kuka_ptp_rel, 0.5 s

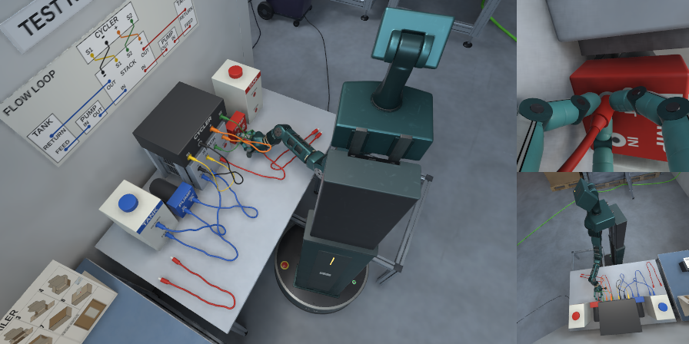R joints -53 11 79 39 -65 -6, 313 497 858, 28 92 -29, 66 4 75, 10, tips 0 -11 150, 14 8 149, -11 6 149. Torso joints 705. Base. Camera -508 115 2055, 47 18 -86, 25 -97 -6

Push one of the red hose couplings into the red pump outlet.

PTP_REL {A1 1.01, A2 -3.34, A3 4.53, A4 0.17, A5 -1.37, A6 -0.20}
GRIP(16.6)
